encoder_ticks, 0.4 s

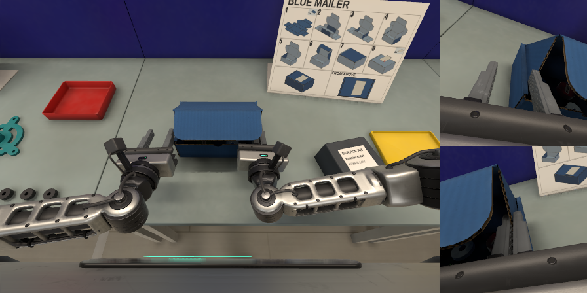R joints 45 33 -106 116 -46 -95 107, 424 -99 104, 100 -2 -10, -3 -100 -3, 2. L joints 23 51 -81 132 -45 -76 98, 393 151 117, 97 -5 -26, -2 -99 10, 45. Torso joints 485. Base. Head 0 57. Camera 109 0 504, 54 0 -84, 0 -100 0
2565,2425,845,3366,1525,965,3267,2,2314,2627,1132,3548,1535,1179,3159,45,485,0,0,2048,2049,2700

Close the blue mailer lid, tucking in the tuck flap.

2566,2426,846,3366,1532,969,3264,0,2498,2806,1213,3632,2038,1377,2991,45,485,0,0,2048,2049,2700
